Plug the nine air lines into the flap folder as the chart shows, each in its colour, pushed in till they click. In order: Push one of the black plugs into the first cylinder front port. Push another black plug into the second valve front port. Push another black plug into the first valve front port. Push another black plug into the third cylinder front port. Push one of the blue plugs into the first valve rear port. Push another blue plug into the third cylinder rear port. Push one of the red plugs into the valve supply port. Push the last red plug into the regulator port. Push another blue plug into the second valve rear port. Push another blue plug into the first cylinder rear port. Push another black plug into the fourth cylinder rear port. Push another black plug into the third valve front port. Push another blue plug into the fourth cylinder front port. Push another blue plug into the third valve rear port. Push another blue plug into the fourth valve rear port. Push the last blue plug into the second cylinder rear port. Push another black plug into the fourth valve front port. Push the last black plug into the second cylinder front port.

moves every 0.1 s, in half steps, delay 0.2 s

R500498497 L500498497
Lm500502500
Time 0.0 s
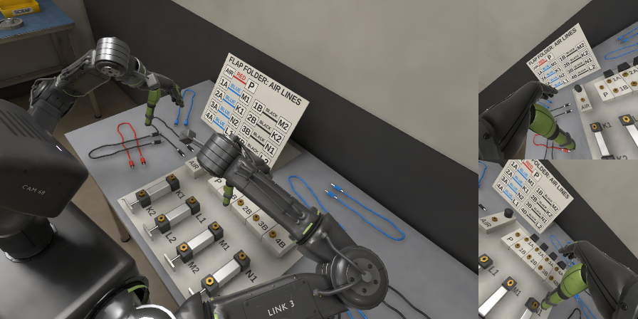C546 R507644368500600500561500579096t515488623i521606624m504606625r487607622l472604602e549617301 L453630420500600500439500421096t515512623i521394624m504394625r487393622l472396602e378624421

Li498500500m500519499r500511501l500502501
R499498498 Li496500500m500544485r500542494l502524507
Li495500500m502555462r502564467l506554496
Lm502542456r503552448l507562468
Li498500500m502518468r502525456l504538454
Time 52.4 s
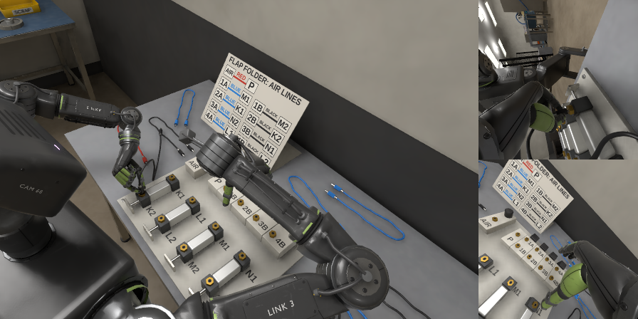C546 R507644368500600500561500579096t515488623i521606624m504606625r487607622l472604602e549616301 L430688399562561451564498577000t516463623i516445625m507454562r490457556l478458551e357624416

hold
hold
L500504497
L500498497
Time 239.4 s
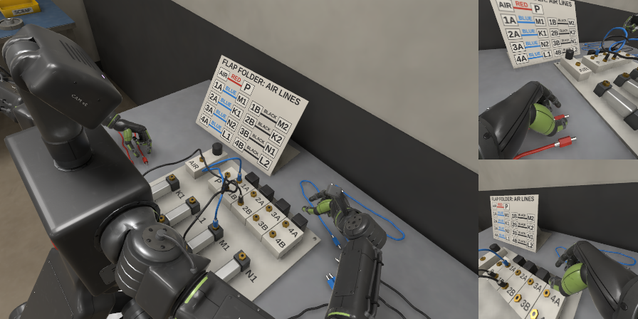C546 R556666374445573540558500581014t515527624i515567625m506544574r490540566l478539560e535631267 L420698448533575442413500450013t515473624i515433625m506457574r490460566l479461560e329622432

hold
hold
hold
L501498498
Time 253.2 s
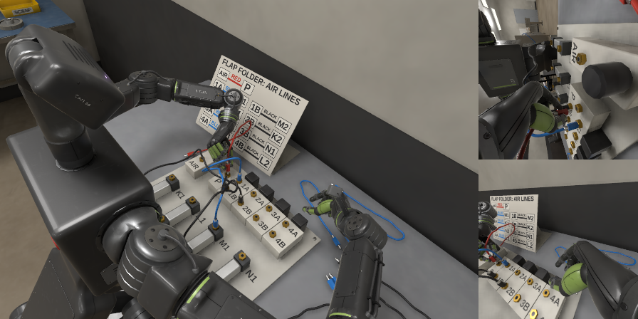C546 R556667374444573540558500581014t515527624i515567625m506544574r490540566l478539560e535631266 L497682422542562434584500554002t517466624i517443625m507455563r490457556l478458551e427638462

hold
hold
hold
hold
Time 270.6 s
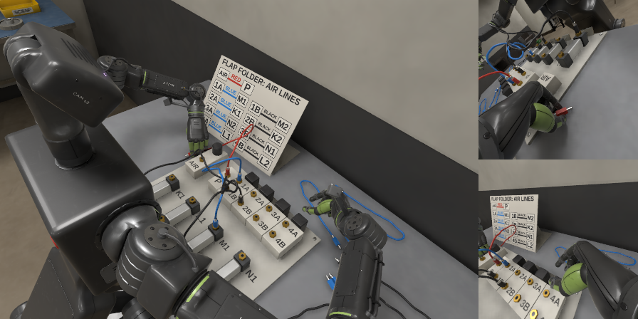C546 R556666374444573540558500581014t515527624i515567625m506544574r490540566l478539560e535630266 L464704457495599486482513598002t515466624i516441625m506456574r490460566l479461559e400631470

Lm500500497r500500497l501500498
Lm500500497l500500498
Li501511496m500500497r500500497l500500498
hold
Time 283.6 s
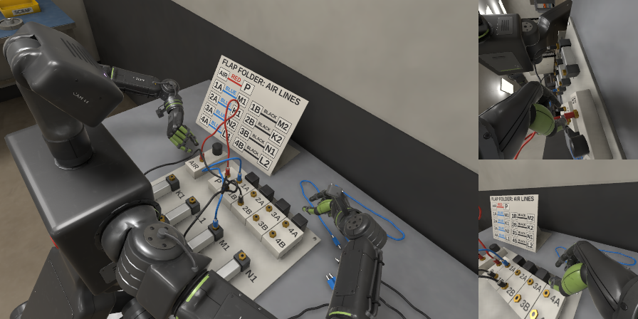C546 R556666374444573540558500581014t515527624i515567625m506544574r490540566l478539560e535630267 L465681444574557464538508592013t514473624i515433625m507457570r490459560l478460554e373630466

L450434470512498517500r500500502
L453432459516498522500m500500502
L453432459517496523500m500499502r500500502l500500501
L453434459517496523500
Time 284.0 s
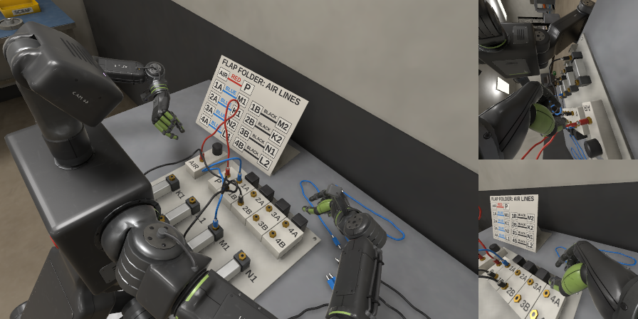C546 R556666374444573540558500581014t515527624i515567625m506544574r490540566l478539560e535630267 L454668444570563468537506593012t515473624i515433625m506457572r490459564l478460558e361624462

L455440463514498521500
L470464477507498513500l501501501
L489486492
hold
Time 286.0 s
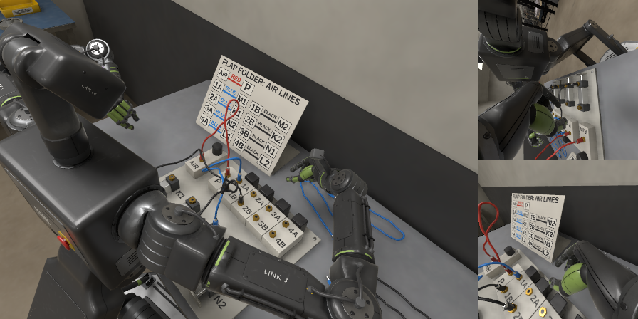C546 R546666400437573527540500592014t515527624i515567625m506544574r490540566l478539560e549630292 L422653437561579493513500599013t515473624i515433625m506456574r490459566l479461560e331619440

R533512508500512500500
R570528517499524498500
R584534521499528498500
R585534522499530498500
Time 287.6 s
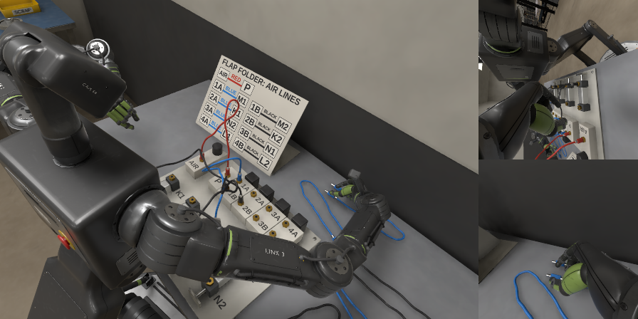C546 R591698413452574546569500572013t515528624i515566625m506544574r490540566l478539560e549647318 L422653437561579493513500599013t515473624i515433625m506456574r490459566l479461560e330619439

hold
hold
hold
hold
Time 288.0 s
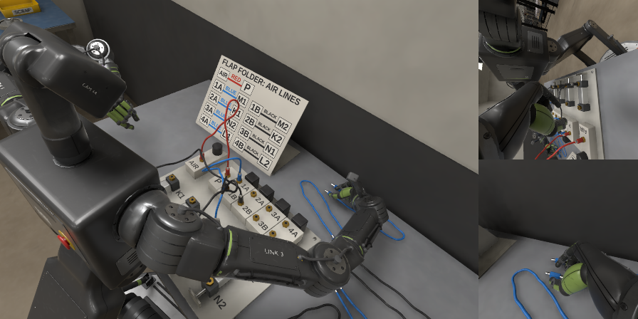C546 R591700413452574546569500572013t515528624i515566625m506544574r490540566l478539560e549648319 L422653437561579492513500599013t515473624i515433625m506456574r490459566l479461560e331619439

hold
hold
R502498499
hold
R499496498
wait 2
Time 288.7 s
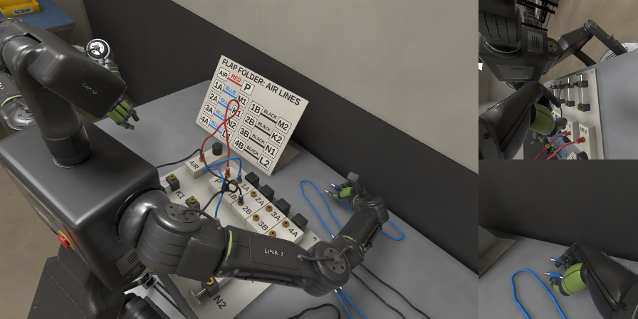C546 R591700413452574546569500572013t515528624i515566625m506544574r490540566l478539560e549648319 L422653437561579492513500599013t515473624i515433625m506456574r490459566l479461560e331619439

R499510498500502500500
R497522500
R497520500
R499510498
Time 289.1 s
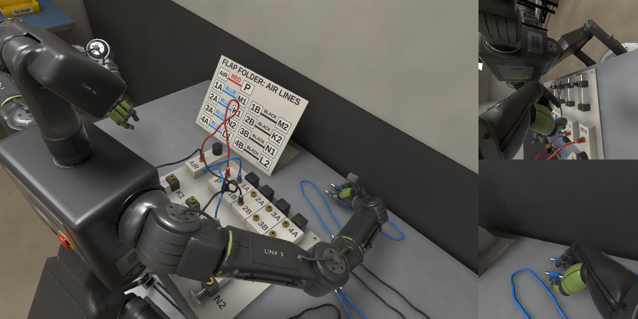C546 R591702413452575547570500571013t515528624i515566625m506544574r490540566l478539560e548649319 L422653437561579492513500599013t515473624i515433625m506456574r490459566l479461560e331619439

R499506498
R499506498
hold
hold
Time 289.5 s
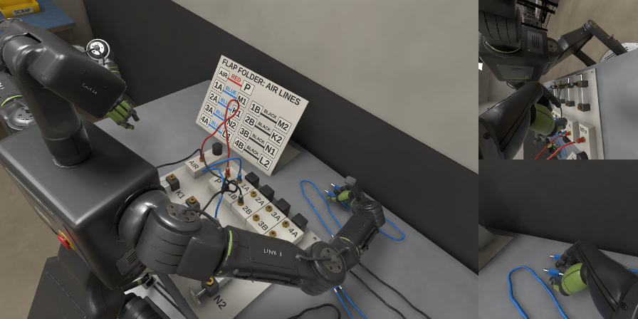C546 R591705413452574547570500571013t515528624i515566625m506544574r490540566l478539560e548651320 L422653437561579492513500599013t515473624i515433625m506456574r490459566l479461560e331619439

Rt499504500i500496500
hold
Rt499505500i500495500
Rt499504500i500495500
Rt499505500i500495500
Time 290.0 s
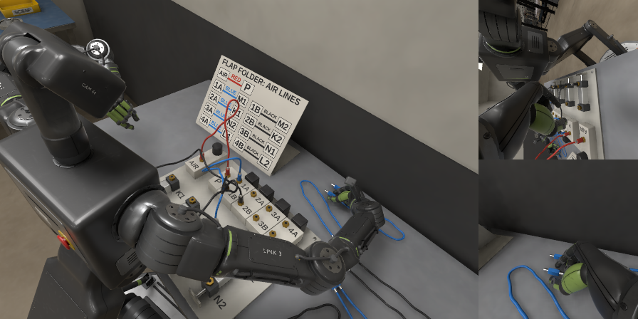C546 R591705413452574547570500571009t516530624i515564625m506544574r490540566l478539560e547651321 L422653437561579492513500599013t515473624i515433625m506456574r490459566l479461560e331619439

Rt499505500i500495500
Rt499501500i500499500
Rt500512496i502488496m500500499r500500499l501500499
Rt501523490i504477489m500500497r500500497l501500497
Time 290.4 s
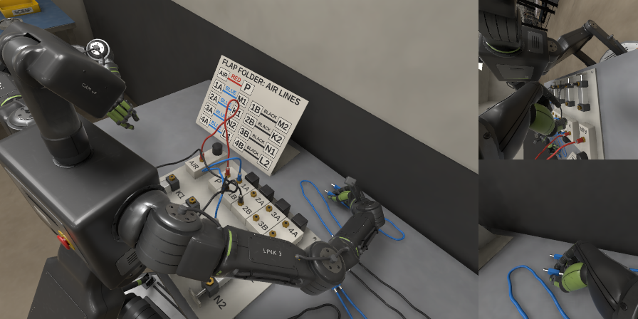C546 R591705413452574547570500571004t516533625i516559626m506544574r490540566l478539560e547651321 L422653437561579492513500599013t515473624i515433625m506456574r490459566l479461560e331619440

Rt502524490i505476489
Rt500514495i501485494m500500497r500500497
Rt501513496i499487495m500500497r500500497l501500497
Rm500500497
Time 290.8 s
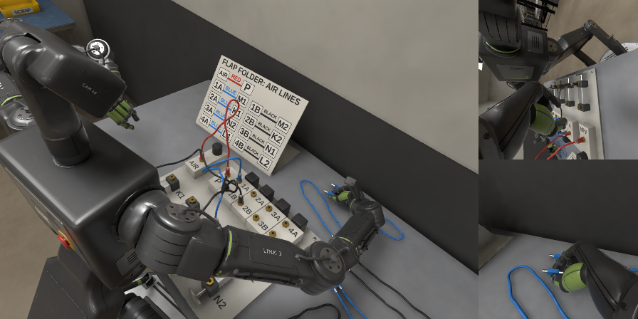C546 R591705413452574547570500571000t516535624i519557625m506544572r490540564l479539557e547651321 L422653437561579492513500599013t515473624i515433625m506456574r490459566l479461560e331619440

Rm500500497r500500497
Rm500500497r500500497l500500498
hold
Rm500500497r500501497l500500498
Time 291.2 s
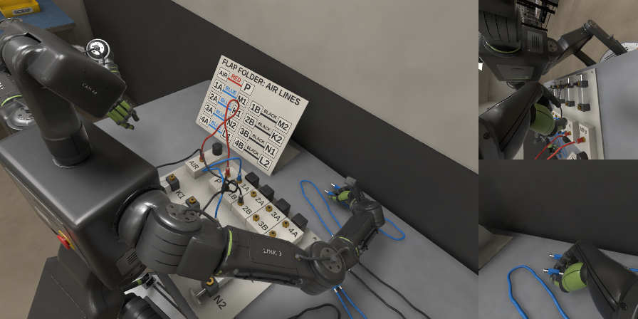C546 R591705413452574547570500571001t516535624i516558625m507544568r490540561l480539555e547651321 L422653437561579492513500599013t515473624i515433625m506456574r490459566l479461560e331619440

R499496498
R499486498m500500497l500501499
R497474497
R485460486m500501498r500501499l500501499
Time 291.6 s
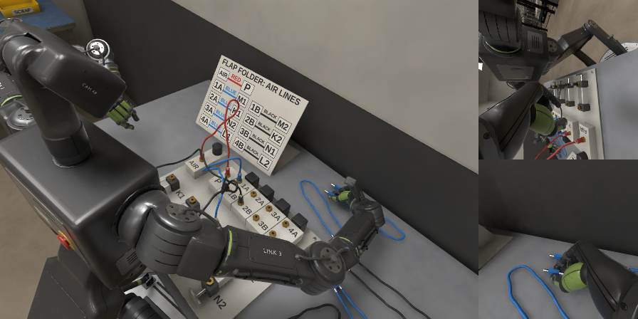C546 R591705413452574547570500571002t516535624i516558625m507544565r490541558l479539552e547651320 L422653437561579492513500599013t515473624i515433625m506456574r490459566l479461560e331619439

R471452475
R463450469500498500500t502515494i502485494r499501499l500501499
R460452469500494497500t503519493i503482492r499502499
R462456472499484490500t503522492i504479491e505468456
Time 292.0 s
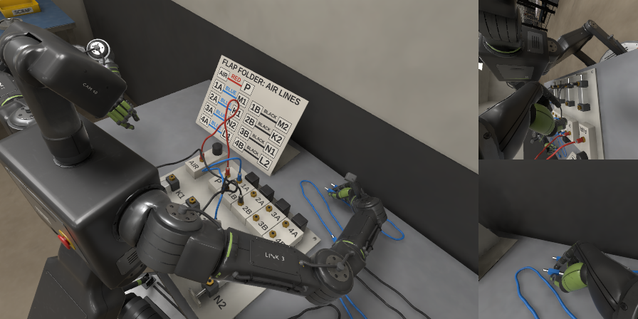C546 R588698411453575547570500571002t516535624i516558625m507545563r490541557l479541551e549647312 L422653437561579492513500599013t515473624i515433625m506456574r490459566l479461560e331619439

R464462476498474486500t503524490i505476489
R466468479497468484500t503527488i505474487
R470472481497468484500t504530486i506471485
R474476482500468484500t503527488i505474487
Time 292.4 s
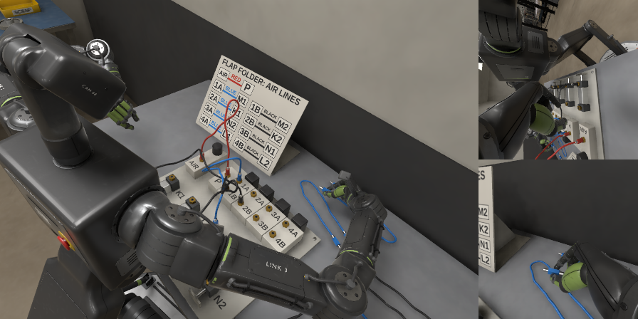C546 R580689404453578541562496578001t516535624i516557625m507545563r490543556l478541551e550640302 L422653437561579492513500599013t515473624i515433625m506456574r490459566l479461560e331619440

R473478484501468483500t502518493i503481492l500501500
R474480485501470483500t501512496i502487495m500500499
R475480487503470485500
R474482488503468485500
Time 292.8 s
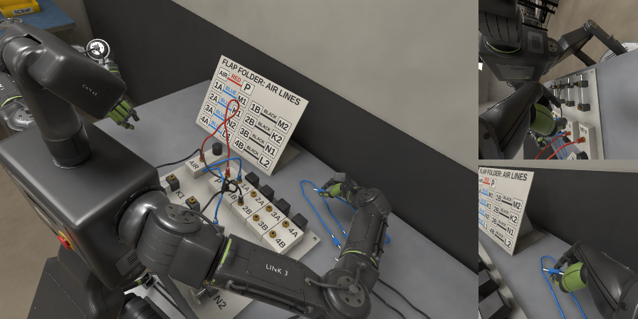C546 R574684400455585529540490591001t516535624i516558625m507545563r490543556l478542551e550638299 L422653437561579492513500599013t515473624i515433625m506456574r490459566l479461560e331619440

R475484490503468485500
R474484491503468485500
R472484492505468485500
R474486494505470485500
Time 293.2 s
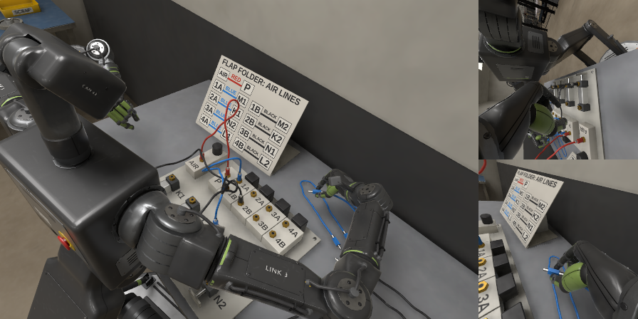C546 R569681397460589520517485597002t516534624i516558625m507545562r490543556l478542551e550638299 L422653437561579492513500599013t515473624i515433625m506456574r490459566l479461560e331619440

R475488492505470485500
R474488494507468486500e501494504
R474490494507468486500
R475490495510470487500
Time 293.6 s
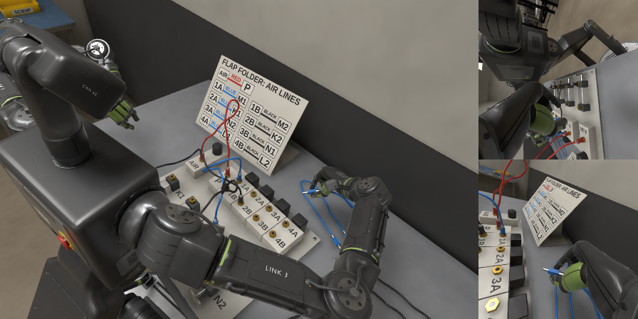C546 R564679396467593515491481598002t516534624i516558625m507545562r490543556l478542551e550638299 L422653437561579492513500599013t515473624i515433625m506456574r490459566l479461560e331619440

R475492495510470487500
R475490495510470487500
R473490497510468487500
R475492498511468488500
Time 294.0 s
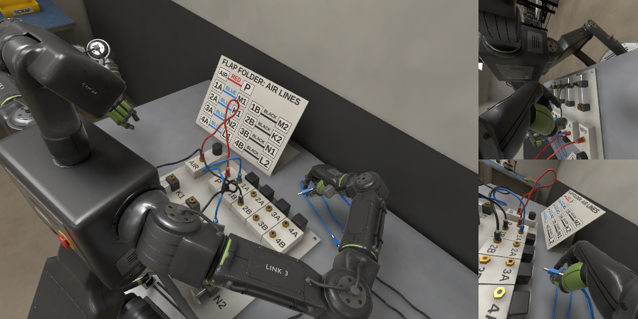C546 R559677395473595514467477591002t516534624i516558625m507545562r490543556l478542551e550637300 L422653437561579492513500599013t515473624i515433625m506456574r490459566l479461560e331619440

R475492498511470488500
R475494498511470488500
R476496497512470490500
R476496497514470488500
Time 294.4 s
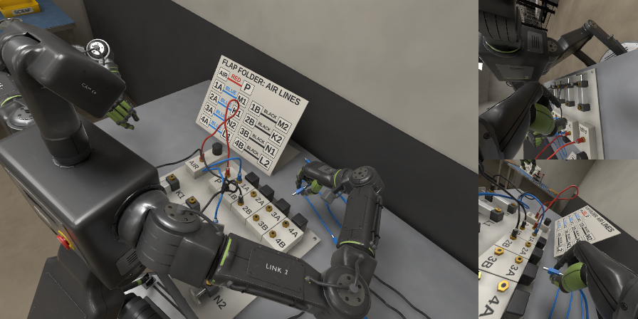C546 R554676395479596516444475579002t517534624i516558625m507545562r490543556l478542551e550638302 L422653437561579492513500599013t515473624i515433625m506456574r490459566l479461560e331619440

R476496497514470488500
R476496497513470491500
R476496500513470491500
R476498500515470490500e502500509
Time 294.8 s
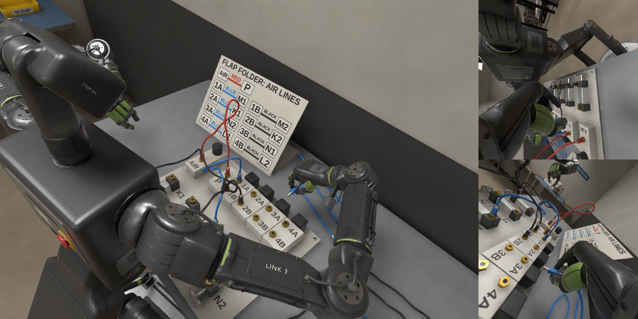C546 R549675395483596521426474561002t517534624i516558625m507545562r490543556l478542551e550639303 L422653437561579492513500599013t515473624i515433625m506456574r490459566l479461560e331619440

R477498498516470491500
R479498497516470491500
R479500500516470491500
R479500500518470493500
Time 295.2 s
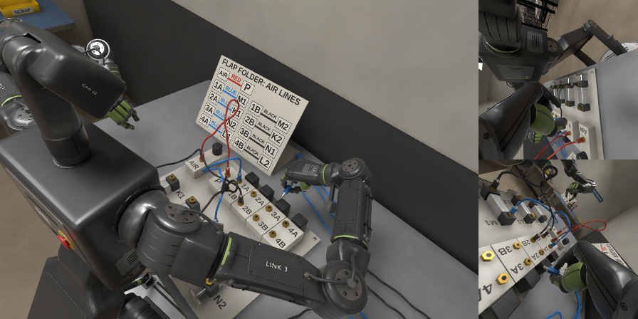C546 R544675395484595529412473540002t517534624i516558625m507545562r490543556l478542551e550640305 L422653437561579492513500599013t515473624i515433625m506456574r490459566l479461560e331619440

R480500498518470493500
R480500498518470493500
R479502500519470494500
R480502498517472496500
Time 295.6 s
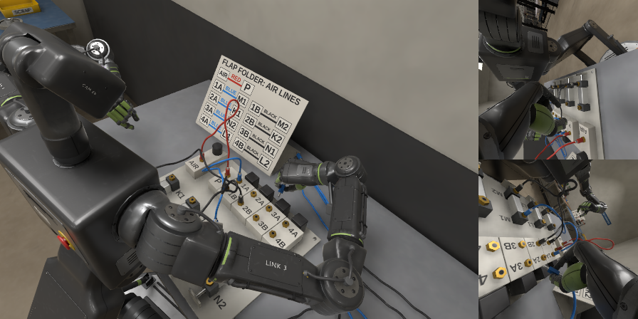C546 R540675395482591537404476515002t517534624i516558625m507545562r490543556l478542551e550642307 L422653437561579492513500599013t515473624i515433625m506456574r490459566l479461560e331619440

R482502500517472496500
R482502500520470496500
R482504500520470496500
R483504502519472497500e500504513
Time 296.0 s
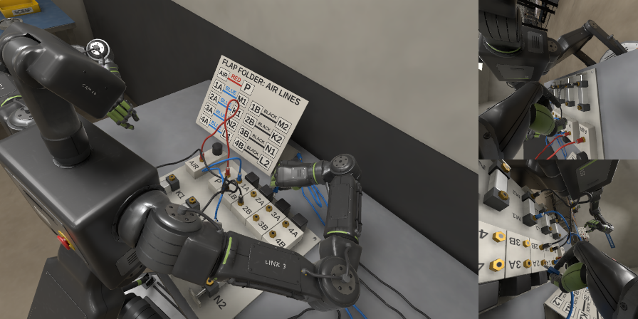C546 R535676396476586546403480487002t518534624i516558625m507545562r490543556l478542551e549645311 L422653437561579492513500599013t515473624i515433625m506456574r490459566l479461560e331619440

R484502500519472497500
R484502500520472496500
R484504500521472497500t498514495m500500501
R484506500521472500500
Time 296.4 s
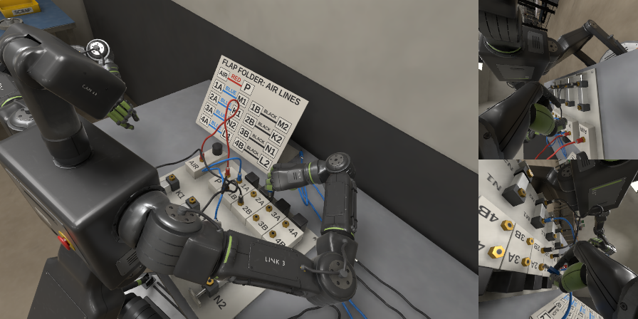C546 R531677397468580551407485466002t518534624i516558625m507545562r490543556l478542551e549646313 L422653437561579492513500599013t515473624i515433625m506456574r490459566l479461560e331620440

R484506500521472500500
R484504503520472499500
R484504503518474500500
R485504505516480500500
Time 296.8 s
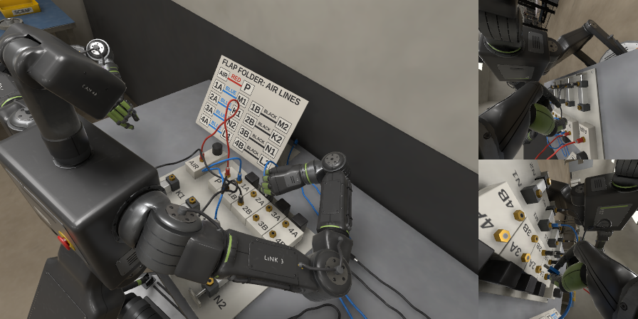C546 R528678397457571556416493446002t517535624i516558625m507545563r490543556l478542551e549649316 L422653437561579492513500599013t515473624i515433625m506456574r490459566l479461560e331620440

R485506505511488501500
R485508507506494500500
R484510509
R484508509
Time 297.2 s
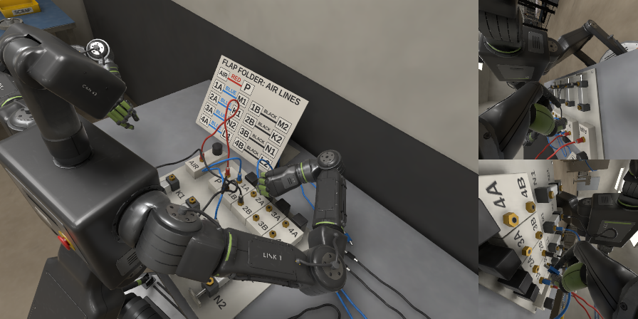C546 R524679399449564557426500433002t516535624i516558625m507545563r490543556l478542551e548651319 L422653437561579492513500599013t515473624i515433625m506456574r490459566l479461560e331620440

R487508506
R493504504
hold
hold
